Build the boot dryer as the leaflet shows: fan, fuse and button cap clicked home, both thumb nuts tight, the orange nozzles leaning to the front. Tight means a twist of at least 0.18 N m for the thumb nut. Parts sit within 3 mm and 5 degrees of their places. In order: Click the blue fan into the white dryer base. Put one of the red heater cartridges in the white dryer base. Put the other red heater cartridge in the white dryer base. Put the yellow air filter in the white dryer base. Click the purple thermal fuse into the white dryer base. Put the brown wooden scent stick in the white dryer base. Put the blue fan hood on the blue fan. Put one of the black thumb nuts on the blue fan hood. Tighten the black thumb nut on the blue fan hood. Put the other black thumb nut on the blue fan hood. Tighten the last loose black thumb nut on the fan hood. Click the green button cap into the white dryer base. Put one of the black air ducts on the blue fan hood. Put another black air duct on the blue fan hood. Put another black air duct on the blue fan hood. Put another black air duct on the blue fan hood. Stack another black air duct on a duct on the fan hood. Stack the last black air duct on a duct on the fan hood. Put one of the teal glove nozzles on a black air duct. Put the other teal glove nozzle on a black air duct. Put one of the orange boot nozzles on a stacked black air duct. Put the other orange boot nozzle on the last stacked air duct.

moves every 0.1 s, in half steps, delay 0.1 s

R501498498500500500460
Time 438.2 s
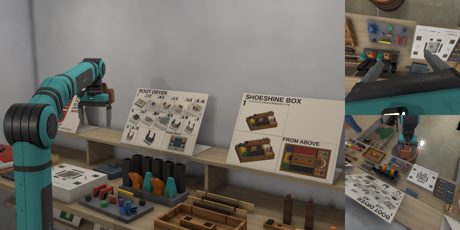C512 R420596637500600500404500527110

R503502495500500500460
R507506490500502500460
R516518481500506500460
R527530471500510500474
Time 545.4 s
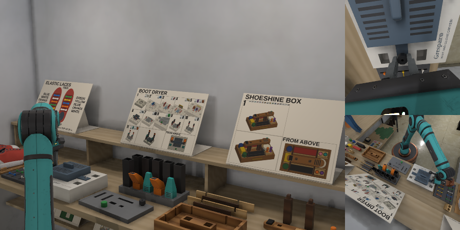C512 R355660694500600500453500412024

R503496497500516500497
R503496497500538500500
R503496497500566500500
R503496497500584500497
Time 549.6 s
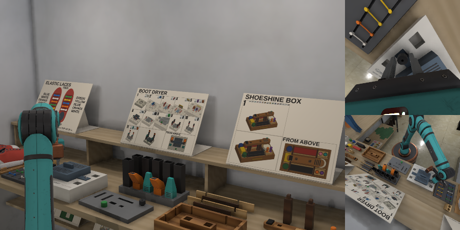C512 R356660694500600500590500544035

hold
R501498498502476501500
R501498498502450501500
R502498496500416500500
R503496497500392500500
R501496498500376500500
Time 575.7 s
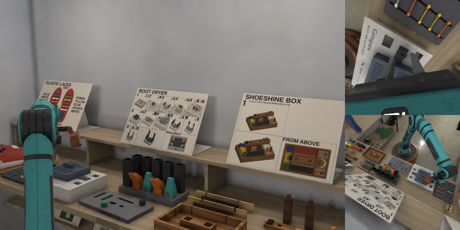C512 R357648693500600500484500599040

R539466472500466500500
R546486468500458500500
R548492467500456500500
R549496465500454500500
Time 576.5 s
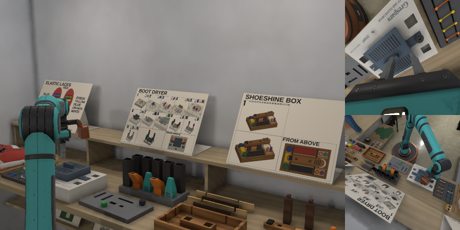C512 R373644682500600500438500579040

R547496465500456500500
R549496465500456500500
R550498464500456500500
R550498464500456500500
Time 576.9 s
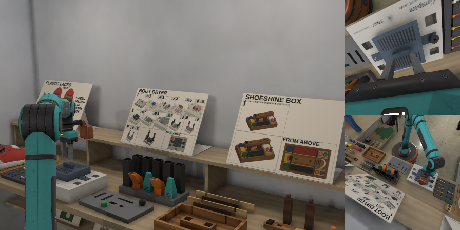C512 R381644676500600500419500559040

R550498464502456501500
R550498464500456500500
R550496464500456500500
R550496464500456500500
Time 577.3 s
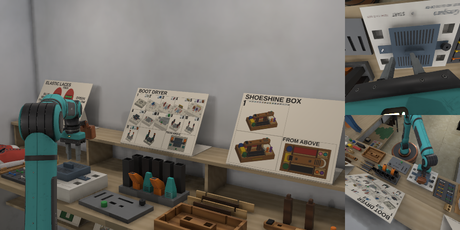C512 R388644671500600500407500538040

R550498464500456500500
R550498464500456500500
R552496464500456500500
R549498465500456500500
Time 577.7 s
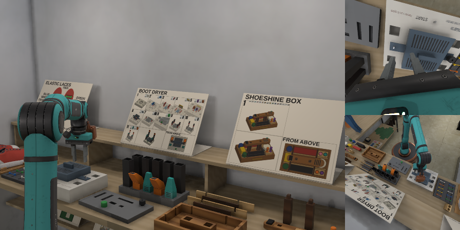C512 R397644665500600500401500511040

R550496464501456498500
R550496464501456498500
R549498465500456500500
R549496465500456500500
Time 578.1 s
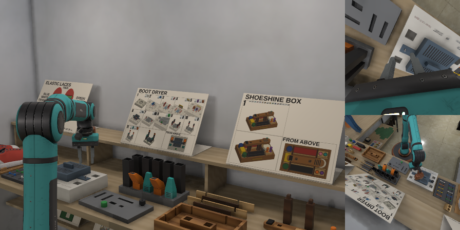C512 R406644659500600500401500484040

R547498465500456500500
R549498465500456500500
R549496465500456500500
R549498465500456500500
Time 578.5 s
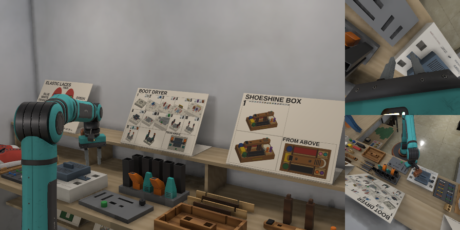C512 R416644652500600500411500454040

R549498465500458500500
R550498464500458500500
R550498464500456500500
R550498464500456500500
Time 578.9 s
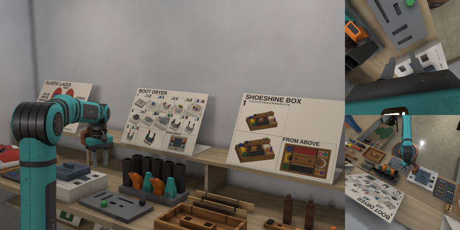C512 R423644647500600500424500435040

R550498464500456500500
R550498464501456498500
R548498463499456497500
R549496465499456497500
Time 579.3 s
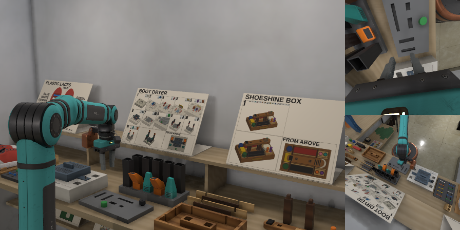C512 R433644640500600501448500415040

R549498465498456499500
R549498465500456500500
R547498465500456500500
R547496465500456500500
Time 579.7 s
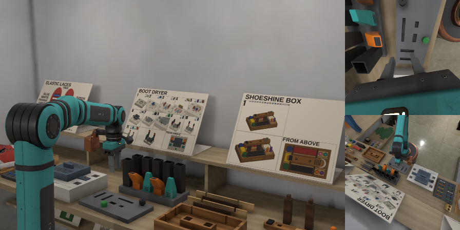C512 R442644634500600500473500404040

R547498465500456500500
R549498465500456500500
R549498465500456500500
R549496465499456497500
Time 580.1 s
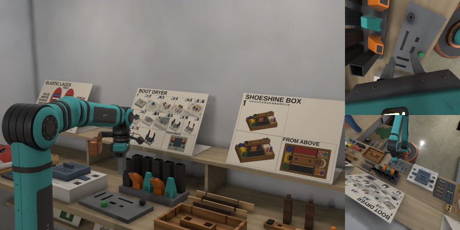C512 R449644629499600501497501400040

R547498465499456497500
R547498465499456497500
R545500464500458500500
R544504467500458500500
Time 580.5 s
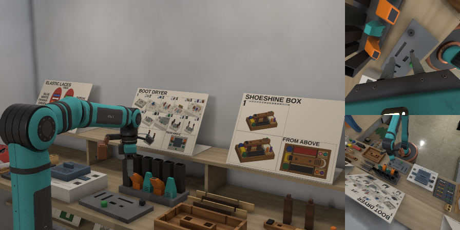C512 R458644623500600500524500403040

R539508472500458500500
R532512478498460499500
R526516481498464499500
R524530482499476497500
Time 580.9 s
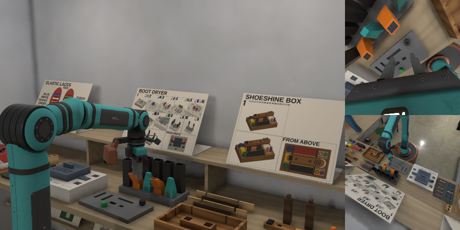C512 R465646618499600500550500413040

R522544481501488498500
R516558483
R510562489
R503566493
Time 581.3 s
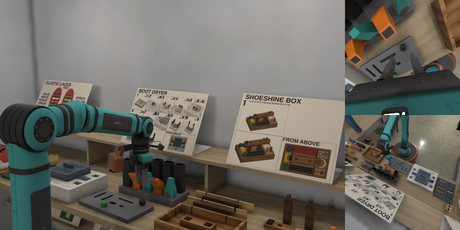C512 R468654616500600500555500416040

R502566496
R499564497
R498560499
R498548499
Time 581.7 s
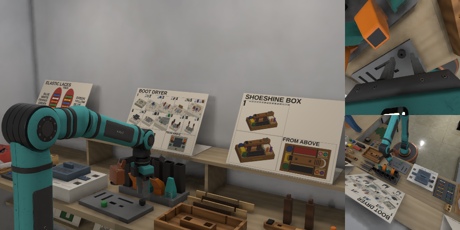C512 R469666615500600500555500416040

R498534499
R498516499
hold
hold
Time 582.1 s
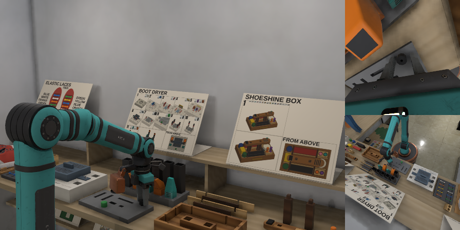C512 R469672616500600500555500416040

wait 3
R498498499
hold
hold
R498498499500500500497
hold
R498498499500500500497
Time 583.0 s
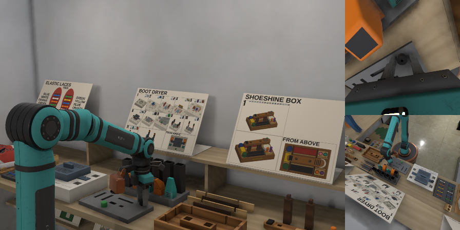C512 R468672616500600500555500416037

hold
R499498497500500500497
hold
R499498497500500500497
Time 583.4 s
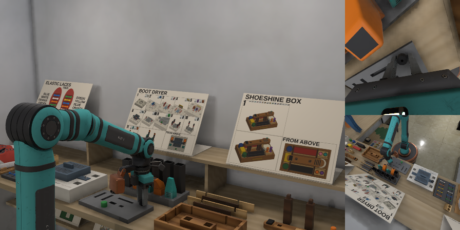C512 R468672615500600500555500416028

hold
R498498499500500500497
hold
R498498499500500500497
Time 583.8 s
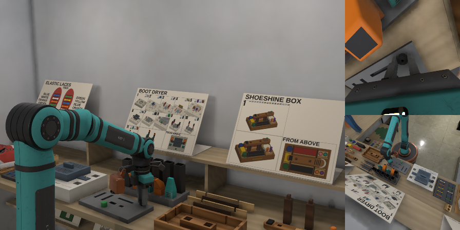C512 R468672616500600500555500416026

hold
R499498497500500500497
R501498498500500500497
hold
R498498499500500500497
R498498499
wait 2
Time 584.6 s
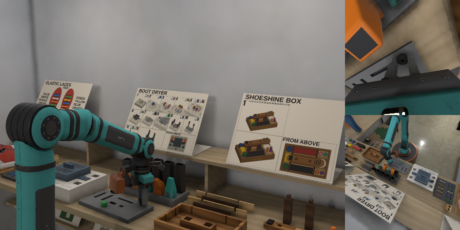C512 R468672616500600500555500416025

R498490499
R498482499
R498470499
R501464498
R501452498
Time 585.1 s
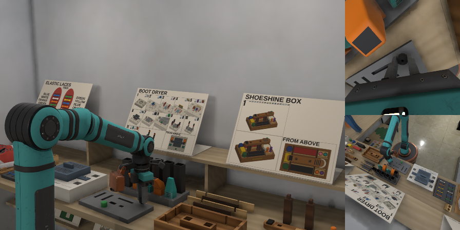C512 R468669616500600500555500416025

R498440499
R491422505
R478412514500498500500
R453426531500486500500
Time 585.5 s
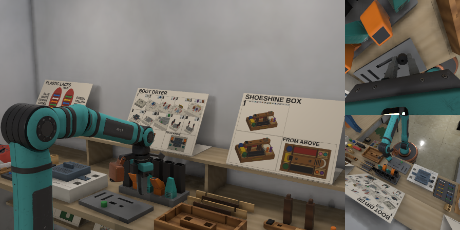C512 R467654617500600500555500417025

R425450549500476500500
R404476564500468500500
R397490569500468500500
R397494569502468501500
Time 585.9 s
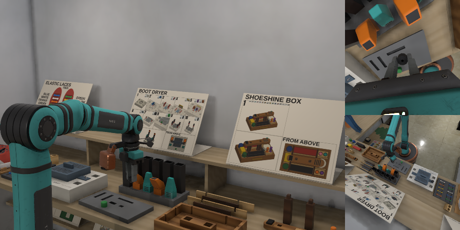C512 R451650628500600499569499428025

R396498568502470501500
R396498567502470501500
R396498568502470501500
R397498569502468501500
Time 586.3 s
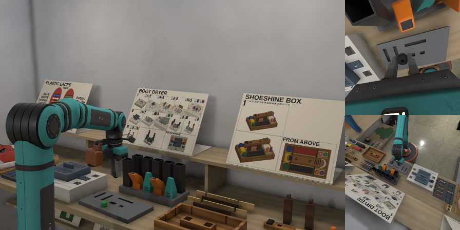C512 R435650639501600500580499440025

R397500569499468502500
R397500569499468502500
R398500568499470502500
R402502565502470501500
